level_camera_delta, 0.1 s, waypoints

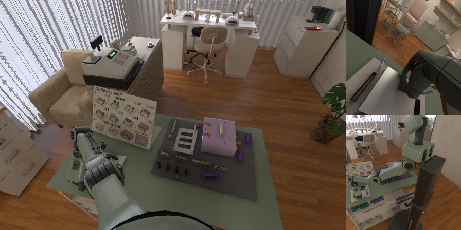R -418 841 341, 2 100 -3, -19 -2 -98, 0, tips 23 45 129, 25 67 131, 8 54 76, -14 52 67. Base. Camera 867, 0 72 70, 100 0 0

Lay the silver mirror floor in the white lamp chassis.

R500501500500500500501t501507497i502493496m500500501r500500500 B500500500
